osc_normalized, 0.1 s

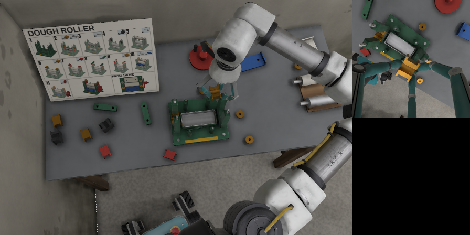R 398 -364 244, 1 0 -100, -28 -96 0, 26, tips 0 -27 201, 12 10 200, -13 10 200. Base. Camera 108 -70 1179, 28 -14 -95, -46 -89 0

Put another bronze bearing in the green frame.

[-0.020, -0.024, -0.085, 0.000, 0.000, 0.000, 0.87, 0.000, 0.000, 0.000, 0.000, 0.000, 0.000, 0.000, 0.000, 0.000, 0.000, 0.000, 0.000]
